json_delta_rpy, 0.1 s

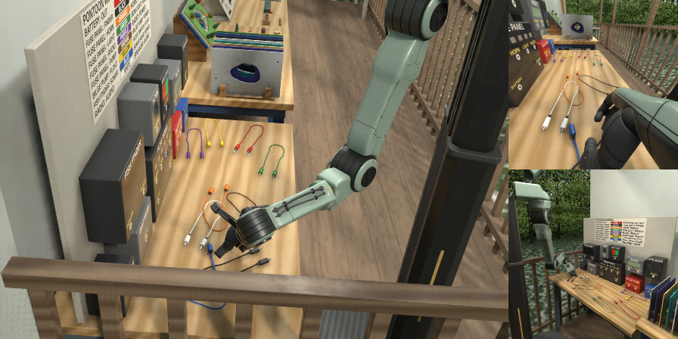R 437 273 43, 51 -3 -86, -23 -97 -10, 22, tips 22 28 129, 22 85 131, 8 53 90, -14 49 79. Base. Camera 130 1264 964, 20 -82 -54, -96 -28 6

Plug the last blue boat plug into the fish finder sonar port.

{"arm": {"position": {"x": 9.1, "y": -2.5, "z": -4.1}, "rotation": {"roll": -0.9, "pitch": 0.8, "yaw": -0.5}}}
